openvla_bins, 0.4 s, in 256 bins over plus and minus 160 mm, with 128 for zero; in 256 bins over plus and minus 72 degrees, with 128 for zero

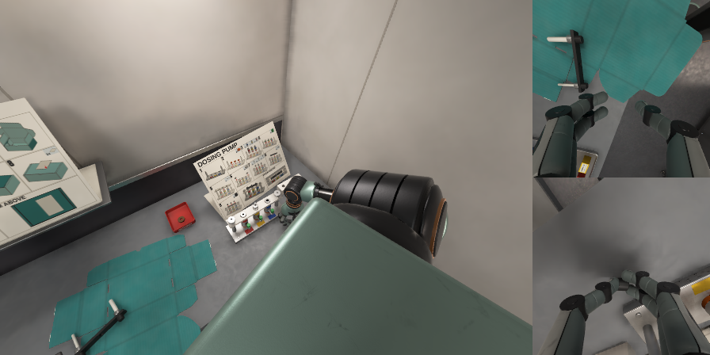R 103 190 863, -1 64 76, -99 10 -9, 4, tips 0 -10 145, 12 9 146, -12 13 146. L -461 485 450, 0 64 77, 77 49 -41, 37, tips 0 28 146, 12 -26 147, -12 -26 146. Base. Head -50 50. Camera 816, 0 -64 -77

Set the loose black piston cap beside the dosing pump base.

123 137 129 128 129 128 0 128 128 128 128 128 128 128 128 128 128 128 128 128 128 128 75 128 128 128 128 128 128 128 128 128 128 128 128 128 128
